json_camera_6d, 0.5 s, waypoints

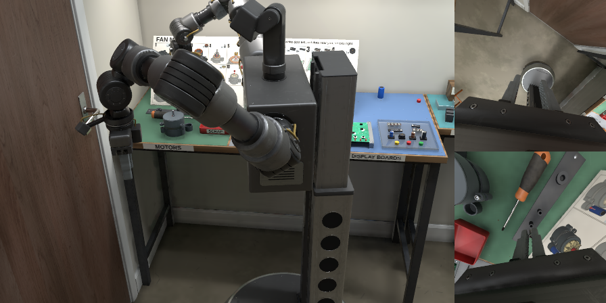R -174 -230 2117, 4 86 51, -58 -40 71, 8. L -241 42 1236, 5 86 52, -13 -51 85, 39. Base. Camera 962, -4 -86 -51
{"right": {"position": [-0.174, -0.230, 2.117], "rotation": [-0.813, 0.325, -0.483, -0.581, -0.401, 0.709], "gripper": 0.008}, "left": {"position": [-0.241, 0.042, 1.236], "rotation": [-0.990, 0.109, -0.091, -0.134, -0.506, 0.852], "gripper": 0.039}, "base": [0.000, 0.000, 0.000]}

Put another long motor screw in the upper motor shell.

{"right": {"position": [-0.133, -0.254, 2.013], "rotation": [-0.869, 0.288, -0.403, -0.493, -0.428, 0.757], "gripper": 0.006}, "left": {"position": [-0.241, 0.042, 1.236], "rotation": [-0.990, 0.108, -0.091, -0.134, -0.506, 0.852], "gripper": 0.039}, "base": [0.000, 0.000, 0.000]}
